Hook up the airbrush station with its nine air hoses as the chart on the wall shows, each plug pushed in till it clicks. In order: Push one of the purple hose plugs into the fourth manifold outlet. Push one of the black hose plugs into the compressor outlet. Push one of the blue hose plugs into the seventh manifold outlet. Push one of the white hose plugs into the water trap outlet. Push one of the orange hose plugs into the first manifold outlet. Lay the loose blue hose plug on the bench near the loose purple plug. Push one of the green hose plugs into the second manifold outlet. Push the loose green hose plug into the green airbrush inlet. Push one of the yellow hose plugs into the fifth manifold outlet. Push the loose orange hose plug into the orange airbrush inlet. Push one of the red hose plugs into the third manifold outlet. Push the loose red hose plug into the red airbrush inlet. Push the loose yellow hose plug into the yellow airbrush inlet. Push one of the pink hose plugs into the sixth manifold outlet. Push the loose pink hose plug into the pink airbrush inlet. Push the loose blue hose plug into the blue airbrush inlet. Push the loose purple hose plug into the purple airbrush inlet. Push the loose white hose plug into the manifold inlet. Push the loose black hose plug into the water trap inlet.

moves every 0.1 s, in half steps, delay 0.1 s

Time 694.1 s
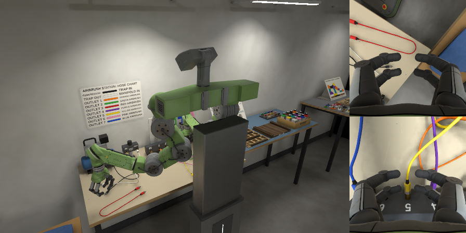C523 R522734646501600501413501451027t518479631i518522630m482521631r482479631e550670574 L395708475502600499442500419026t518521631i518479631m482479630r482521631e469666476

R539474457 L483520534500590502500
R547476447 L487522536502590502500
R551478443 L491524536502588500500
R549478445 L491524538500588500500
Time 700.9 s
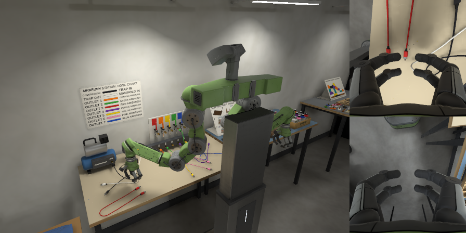C523 R685699572500600499458501591025t518479631i518521630m482521631r482479631e617664551 L428727519499600498425500566026t518521631i518479631m482479630r482521631e501681504

L506554496
L506538498
L506518498
hold
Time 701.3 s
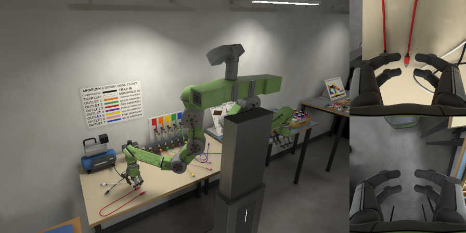C523 R684699572501600499458501591025t518479631i518521630m482521631r482479631e617664551 L428736518499600498425501566026t518521631i518479631m482479630r482521631e503683504

hold
hold
L508494510500486500500
L516486522500468500500
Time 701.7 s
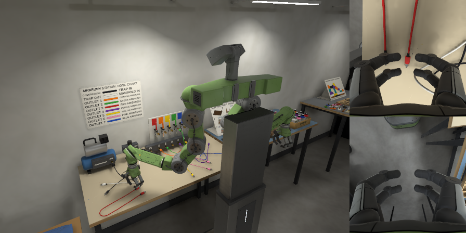C523 R685699572500600499458501591025t518479631i518521630m482521631r482479631e617664551 L429736518499600498424500565026t518521631i518479631m482479630r482521631e504684504

L529478543500444500500
L541472561500422500500
L551472571500410500500
L552474577502404500500
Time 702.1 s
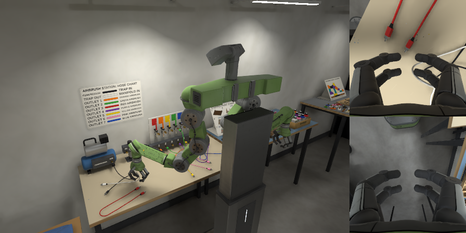C523 R684699572501600499458501591025t518479631i518521630m482521631r482479631e617664551 L436731529499600498403500523026t518521631i518479631m482479630r482521631e507682505

L552476579502402500500
L552478577502402498500
L552480577502402498500
L554482579502402498500
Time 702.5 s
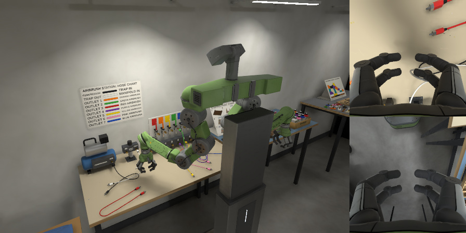C523 R685699572501600499458501591025t518479631i518521630m482521631r482479631e617664551 L449725548500600498417499444026t518521631i518479631m482479630r482521631e513677507

L554482579502402498500
L556480577502402498500
L557478575502402498500e500480518
L557480575502402498500
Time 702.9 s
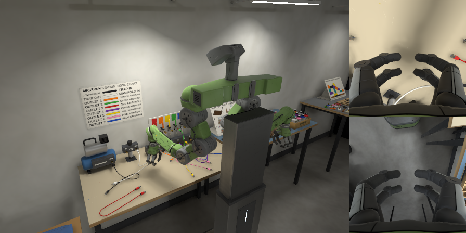C523 R685699572501600499458501591025t518479631i518521630m482521631r482479631e617664551 L460722562501600499467499406026t518521631i518479631m482479630r482521631e513673509

L556480577502404500500
L558482577502402500500
L556482577502402498500
L555484575502404498500
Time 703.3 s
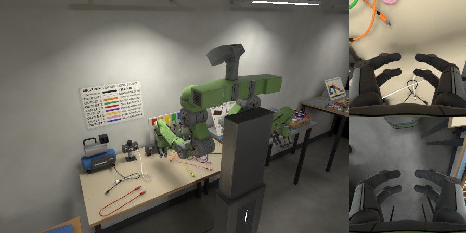C523 R685699572501600499458501591025t518479631i518521630m482521631r482479631e617664551 L472718579501600500538499408026t518521631i518479631m482479630r482521631e513667514

L549496567502416498500
L539512553502430500500
L525536535502454500500
L512558516502478500500
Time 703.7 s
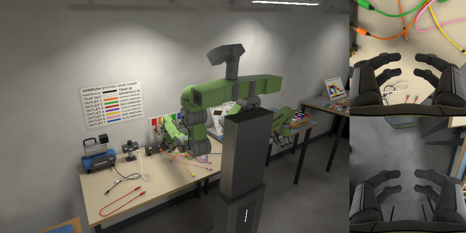C523 R685699572500600499458501591025t518479631i518521630m482521631r482479631e617664551 L483720593501600500584500446026t518521631i518479631m482479630r482521631e513662523

L502568504
L500566498
L498552496
L498534496
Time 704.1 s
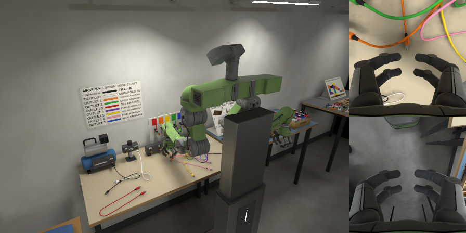C523 R685699572500600499458501591025t518479631i518521630m482521631r482479631e617664551 L483733594501600500586499449026t518521631i518479631m482479630r482521631e513666523

L500516496502500500500
hold
hold
hold
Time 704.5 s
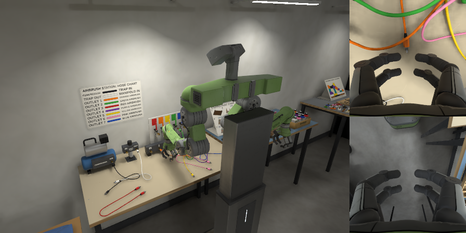C523 R685699572500600499458501591025t518479631i518521630m482521631r482479631e617664551 L483736594501600501586500449026t518521631i518479631m482479630r482521631e513668523

hold
L498500498
hold
L498500498
L498498498
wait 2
L498510492500496500500e500510496
L494520488500490500500e500514492
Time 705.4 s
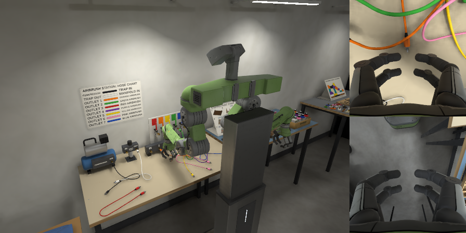C523 R685699572500600499458501591025t518479631i518521630m482521631r482479631e617664551 L483736594501600501586500449026t518521631i518479631m482479630r482521631e513668523

L492532484500488500500
L492538486502490500500
L498540492502494500500
L502534500
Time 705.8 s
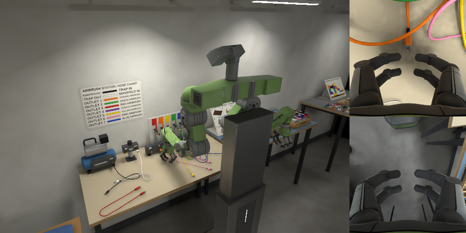C523 R685699572500600499458502591025t518479631i518521630m482521631r482479631e617664551 L481742591501600501589500455026t518521631i518479631m482479630r482521631e513671521

L506522510
L508510516
L512502522
L514502522
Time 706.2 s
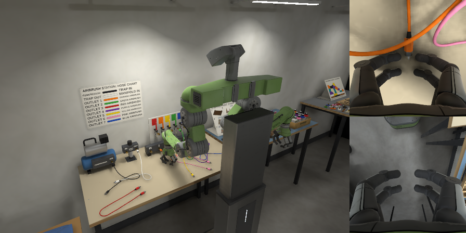C523 R685699572500600499458501591025t518479631i518521630m482521631r482479631e617664551 L482747593501600502590500456025t518521630i518479630m482479630r482521630e512672523

L514502524
L513502526
L511502526m500500501
L513502526t500500501r500500501
